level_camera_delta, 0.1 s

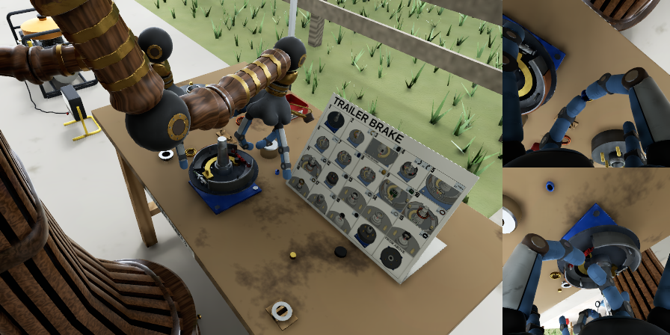R 10 669 838, -30 95 -11, -78 -31 -55, 13, tips 0 -16 163, 146 0 157, 0 16 163, -146 0 157. L -226 661 866, 0 100 0, -91 0 -43, 8, tips 0 14 162, 116 0 177, 1 -14 162, -116 0 177. Base. Camera 797, 0 66 75, 100 0 0

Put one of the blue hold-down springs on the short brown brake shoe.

R516490507501509495501t500500500i500500500m500500500r500500501 L525494502500510500492t500496498i500500500m500505497r500500500 B500500500
